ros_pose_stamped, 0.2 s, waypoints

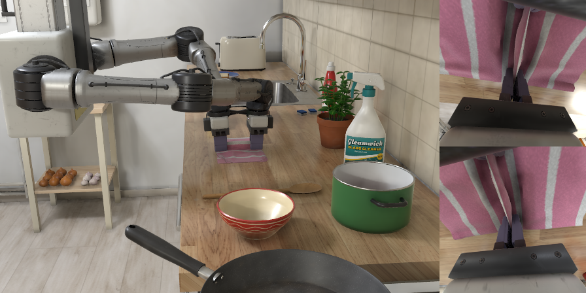R 609 24 924, -3 0 -100, -4 100 0, 4. L 497 17 925, 4 -1 -100, 3 -100 1, 5. Base. Camera 439 -1446 1415, 4 95 -32, 100 -4 -2
right_pose: {position: {x: 0.6086, y: 0.0243, z: 0.9241}, orientation: {x: 0.018, y: -1.000, z: -0.001, w: 0.016}}
right_gripper: {position: 0.0037}
left_pose: {position: {x: 0.4970, y: 0.0173, z: 0.9247}, orientation: {x: 1.000, y: 0.014, z: 0.022, w: 0.003}}
left_gripper: {position: 0.0048}
base: {forward: 0.0000, left: 0.0000, turn_left: 0.000}

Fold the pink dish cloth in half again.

right_pose: {position: {x: 0.6056, y: 0.0313, z: 0.9351}, orientation: {x: 0.018, y: -1.000, z: 0.000, w: 0.021}}
right_gripper: {position: 0.0000}
left_pose: {position: {x: 0.4929, y: 0.0252, z: 0.9357}, orientation: {x: 1.000, y: 0.015, z: 0.021, w: 0.002}}
left_gripper: {position: 0.0000}
base: {forward: 0.0001, left: 0.0000, turn_left: 0.000}
